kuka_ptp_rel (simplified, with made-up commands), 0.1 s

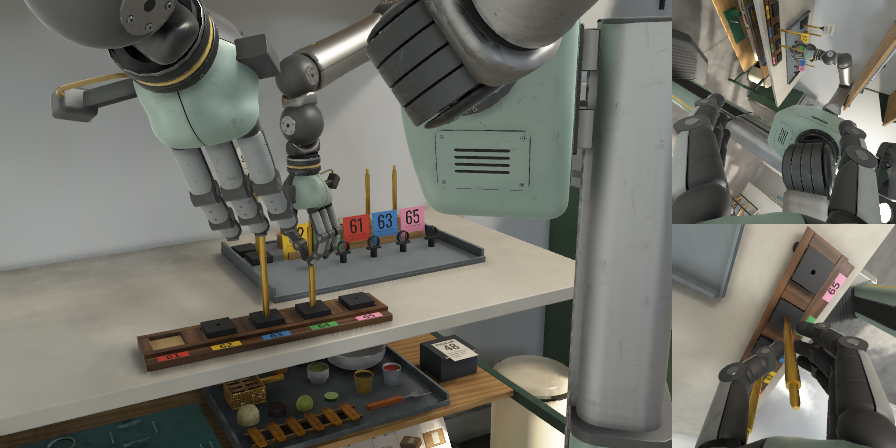R joints 101 55 -115 128 -74 -5 -6, 399 -258 141, 0 0 -100, -97 24 0, 6, tips 0 -6 143, 23 22 147, 0 17 145, -23 22 147. L joints 55 143 -61 129 -40 85 -132, 205 367 450, 11 -87 -47, 24 -44 87, 126, tips 0 76 145, 23 -74 147, 0 -74 147, -23 -74 147. Torso joints 850. Base. Camera -36 872 527, 31 -91 -27, -95 -31 -3

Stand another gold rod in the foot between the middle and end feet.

R: PTP_REL {A1 -0.64, A2 0.34, A3 0.87, A4 0.35, A5 -0.52, A6 -0.65, A7 10.65}
R: GRIP(0.0)
